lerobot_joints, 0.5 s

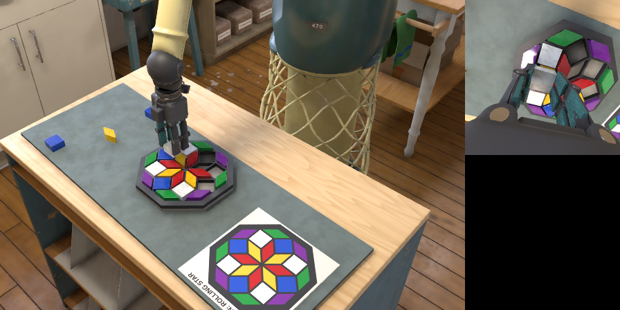R joints 141 3 -4 112 0 -29 21, 686 -268 92, 0 0 -100, 44 90 0, 40. Torso joints 655. Base. Camera 1649 229 987, -71 -25 -66, -32 95 -1
{"j1.pos": 141.4, "j2.pos": 2.5, "j3.pos": -3.5, "j4.pos": 112.3, "j5.pos": 0.5, "j6.pos": -29.1, "j7.pos": 21.3, "grip.pos": 36, "t1.pos": 654.6, "forward.pos": 0.0, "left.pos": 0.0, "turn_left.pos": 0.0}

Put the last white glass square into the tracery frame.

{"j1.pos": 140.5, "j2.pos": -5.0, "j3.pos": 2.9, "j4.pos": 110.5, "j5.pos": 4.6, "j6.pos": -29.8, "j7.pos": 27.5, "grip.pos": 30, "t1.pos": 655.0, "forward.pos": 0.2, "left.pos": 0.0, "turn_left.pos": 0.0}
